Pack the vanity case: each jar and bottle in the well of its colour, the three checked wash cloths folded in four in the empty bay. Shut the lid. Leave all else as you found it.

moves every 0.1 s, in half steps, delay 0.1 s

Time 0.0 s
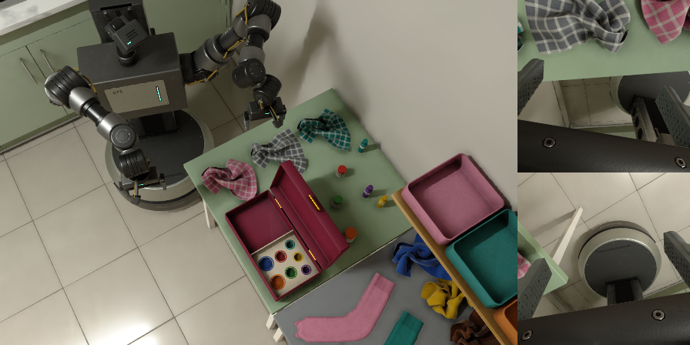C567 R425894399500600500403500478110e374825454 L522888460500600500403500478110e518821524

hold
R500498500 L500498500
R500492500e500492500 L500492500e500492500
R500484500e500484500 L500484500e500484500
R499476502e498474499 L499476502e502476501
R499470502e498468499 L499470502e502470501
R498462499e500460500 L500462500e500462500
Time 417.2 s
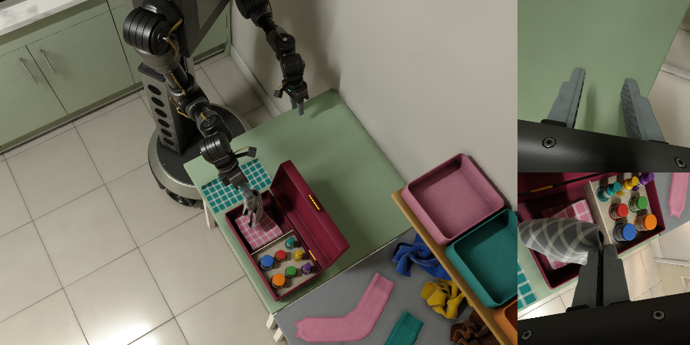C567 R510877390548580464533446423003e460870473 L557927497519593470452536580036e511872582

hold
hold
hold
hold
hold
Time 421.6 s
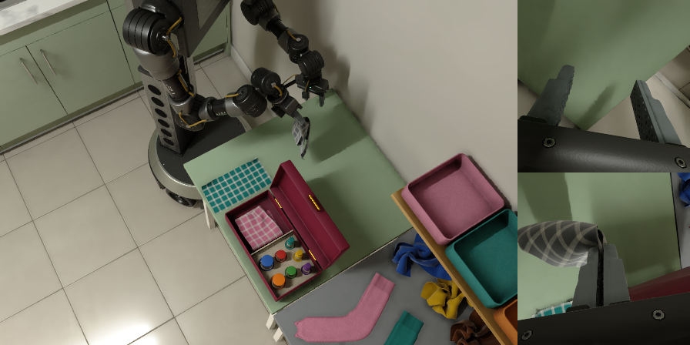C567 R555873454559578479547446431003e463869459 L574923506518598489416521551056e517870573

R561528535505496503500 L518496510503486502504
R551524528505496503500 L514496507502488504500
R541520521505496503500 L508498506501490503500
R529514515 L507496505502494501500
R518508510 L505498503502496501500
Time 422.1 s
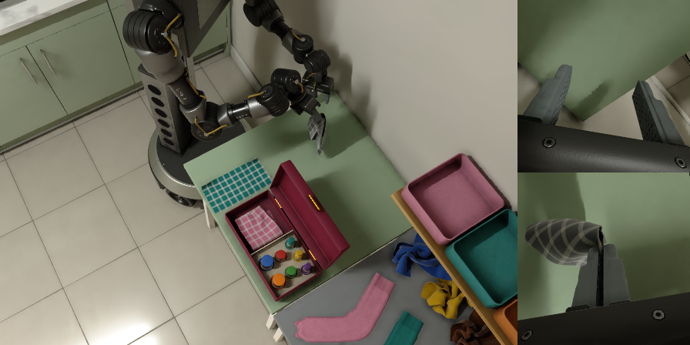C567 R570880462557581485551450430003e476863448 L578923508516598492411518541060e519870571

R509502504
L500500500
hold
R500500500502500501500
hold
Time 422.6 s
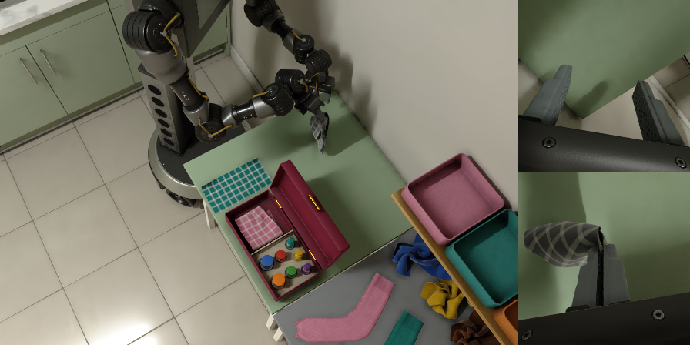C567 R572881463557581485552451430003e478861445 L578922508516599493410517540060e520869571

hold
hold
hold
hold
hold
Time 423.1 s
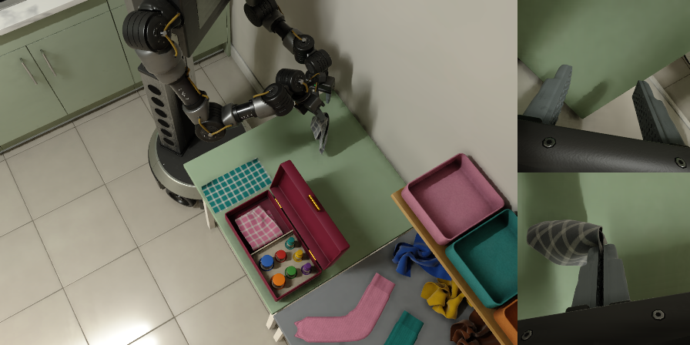C567 R572881463557581486552452429003e478861446 L578922508516599493410517540060e520869571

hold
hold
hold
hold
hold
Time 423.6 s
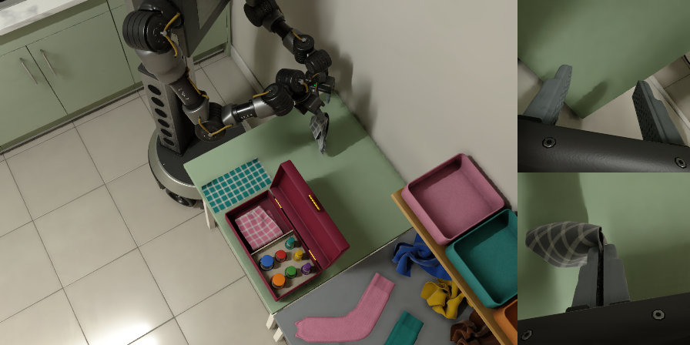C567 R572881463557581486552452429003e478861446 L578922508516599493410517540060e520869571

hold
hold
hold
hold
hold
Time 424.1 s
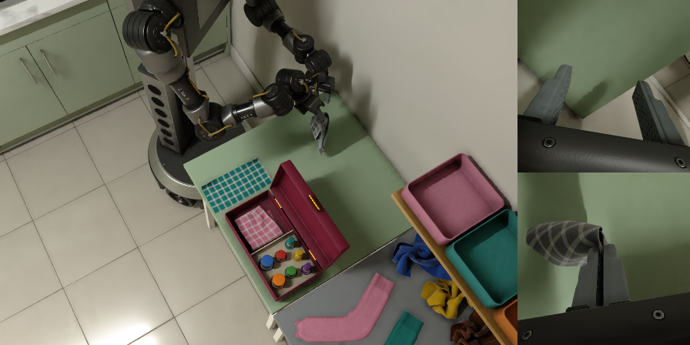C567 R572881463557581486552452429003e478861446 L578922508516599493410517540060e520869571

hold
hold
hold
hold
hold
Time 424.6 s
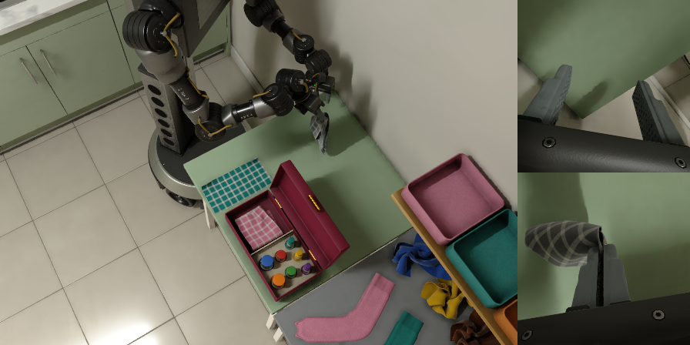C567 R572881463557581486552452429003e478861446 L578922508516599493410517540060e520869571

hold
hold
hold
hold
hold
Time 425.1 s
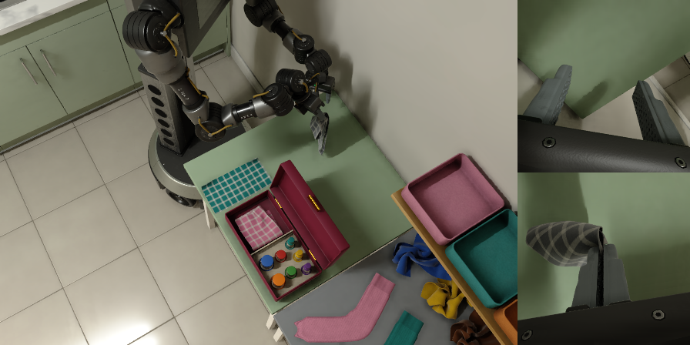C567 R572881463557581486552452429003e478861446 L578922508516599493410517540060e520869571

hold
hold
hold
hold
hold
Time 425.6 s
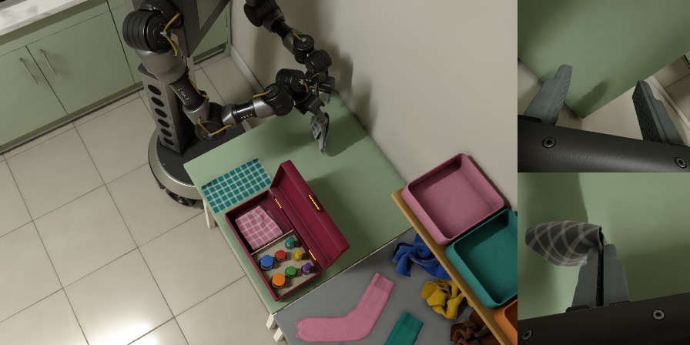C567 R572881463557581486552452429003e478861446 L578922508516599493410517540060e520869571

hold
hold
R500498500500498500500
R503498499497494501500
R507496497495488504500
R510494492491484506500
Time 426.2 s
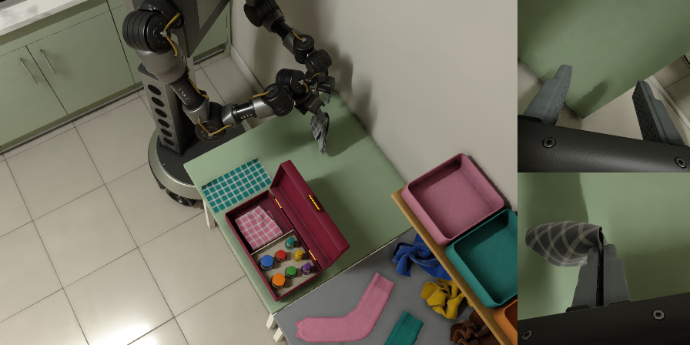C567 R572881463557581486552451430003e478861447 L578922508516599493410517540060e520869571

R514492490490480508500
R515488489485476507500
R518486488485474507500
R519486486484474506500
R519486486482472505500
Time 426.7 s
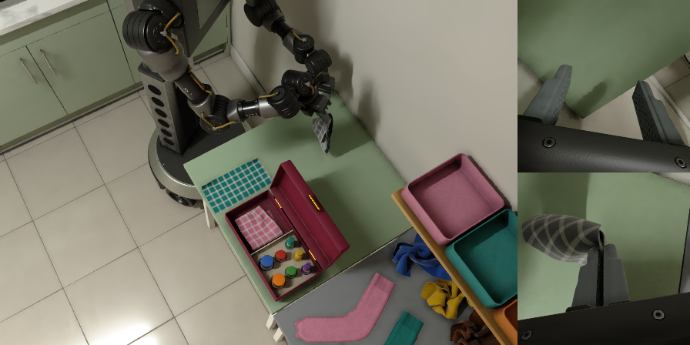C567 R576879461554583489568449447003e483860454 L578922508516599493410517540060e520869571

R519486486482472505500
R519488486483474503500
R519490486483474503500e519488494
R517490485483472503500e513492495
R516492487483472503500e512490494
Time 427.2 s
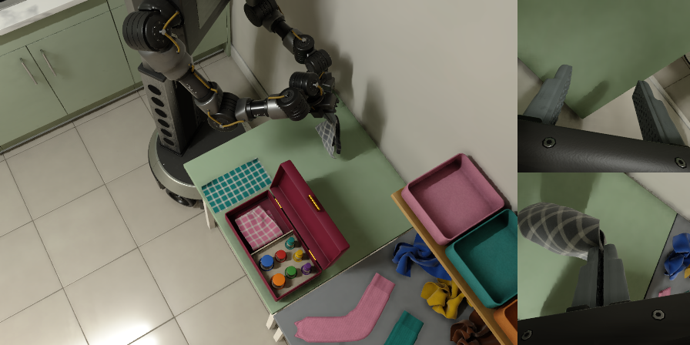C567 R581876458554583489578445471003e490856453 L578922508516599493410517540060e520869571

R515494489483472503500
R515498486483472503500
R513500485483472503500
R515500486484472501500
R514500488484474501500
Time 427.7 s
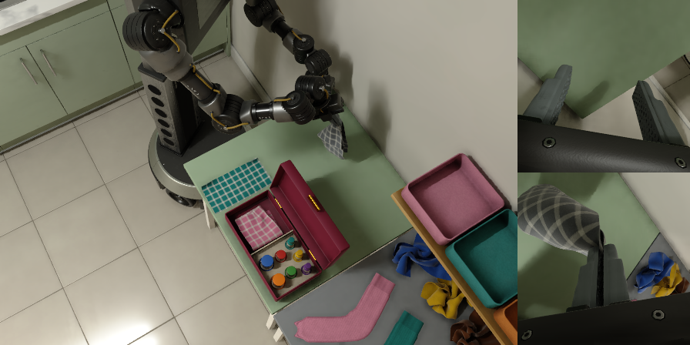C567 R585874454554584490584446502003e493853448 L578922508516599493410517540060e520870571

R514498488484474499500
R512498489487478498500
R510498490488482499500
R506498495493486500500
R505500496496492499500
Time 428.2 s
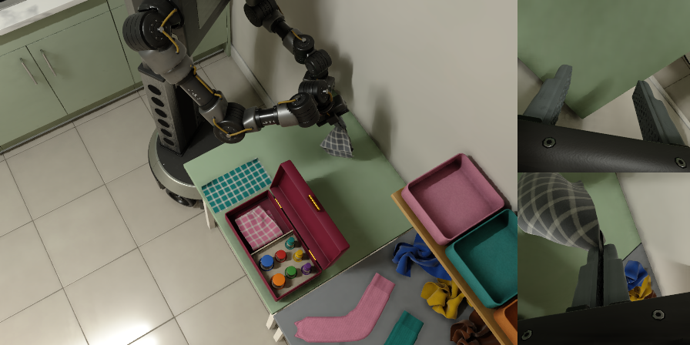C567 R588874451556582491581448525003e495848438 L578922508516599493410517540060e520870571

R503500499498496499500
hold
hold
hold
hold
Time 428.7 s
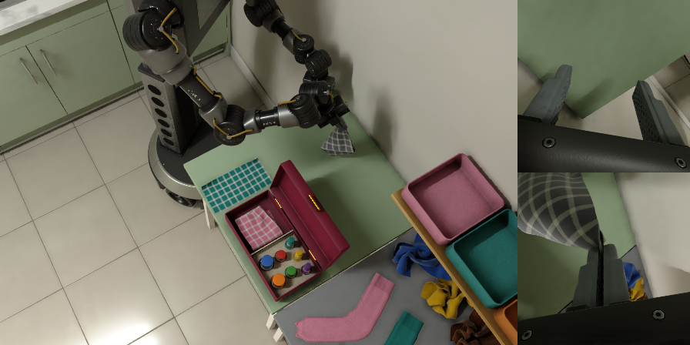C567 R589874450557582491580448531003e495847436 L578922508516599493410517540060e520870571

hold
hold
hold
hold
hold
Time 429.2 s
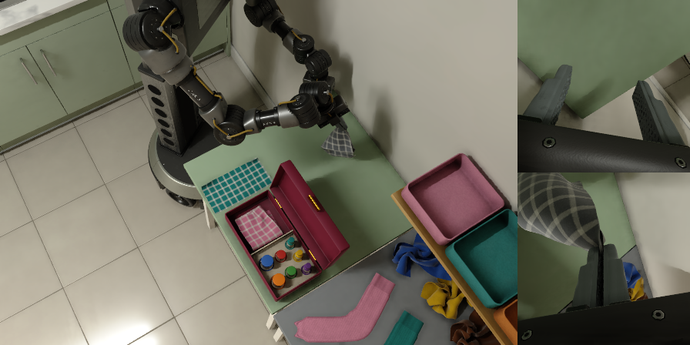C567 R589874450557582491580448531003e495847436 L578922508516599493410517540060e520870571

hold
hold
hold
hold
hold
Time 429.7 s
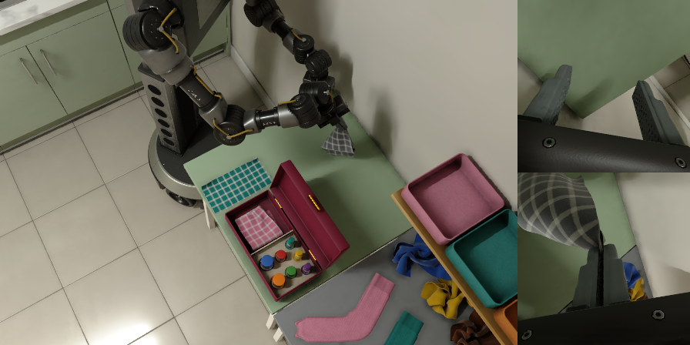C567 R589874450557582491580448531003e495847436 L578922508516599493410517540060e520870571

hold
hold
hold
hold
R494502501
R486506503499500502500
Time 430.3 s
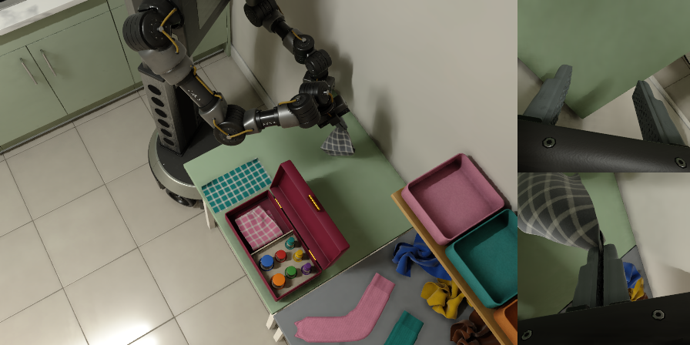C567 R589874450557582491580448531003e495847436 L578922508516599493410517540060e520870571

R475514505501502503500
R464518509502504504500
R453524511501504506500e473538549
R444528514502504508500e465548578
R439534514503506509500e457550590
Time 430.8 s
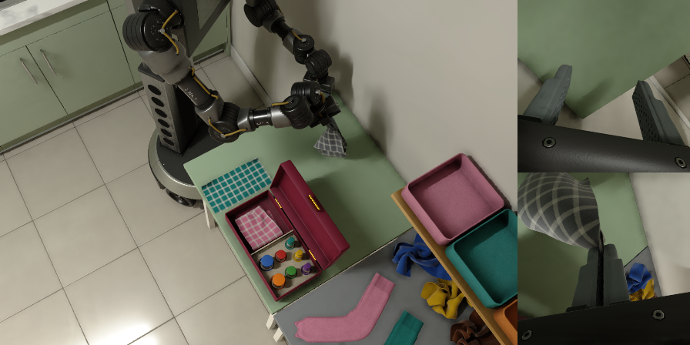C567 R581879452554584491582450528003e491853442 L578923508516599493410517540060e520870571

R436536514503510509500e450546587
R435540513503514509500e444542570
R438540513506516509500e441536547
R439544511509520508500e439530528
R440546512509522508500e442526513
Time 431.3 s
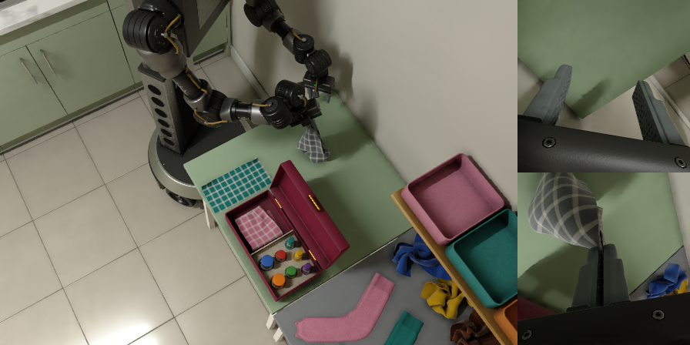C567 R565888456546588490588456517003e478864461 L578922508516599493410517540060e520869571

R442546511509524508500e446520504
R445544513509524508500e450516499
R446544511509526508500e451514493
R449544511510528507500e453514487
R453544509508530506500e459510479
